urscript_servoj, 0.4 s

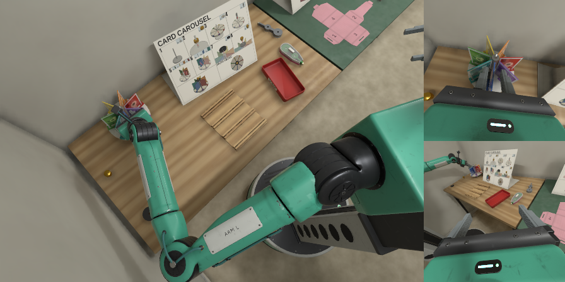R joints -14 39 35 125 -69 85 -48, 400 -342 1037, 34 87 -35, 92 -39 -5, 110. L joints -35 65 31 104 -138 44 36, 509 698 920, 71 30 -64, 40 -92 1, 28. Torso joints 654. Base. Camera 45 526 1767, 31 -10 -95, -32 -95 0
servoj([-0.2440, 0.6779, 0.6041, 2.1886, -1.2018, 1.4762, -0.8323]) # right
rq_move(0) # right
servoj([-0.6103, 1.1289, 0.5375, 1.8076, -2.4026, 0.7600, 0.6214]) # left
rq_move(189) # left
set_torso([0.654])
set_base([0.000, 0.000, 0.0000])

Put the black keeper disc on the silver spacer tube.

servoj([-0.2455, 0.6769, 0.6056, 2.1898, -1.2017, 1.4766, -0.8329]) # right
servoj([-0.7124, 1.0492, 0.6616, 1.8625, -2.3947, 0.7622, 0.5657]) # left
rq_move(171) # left
set_base([0.000, 0.000, 0.0005])
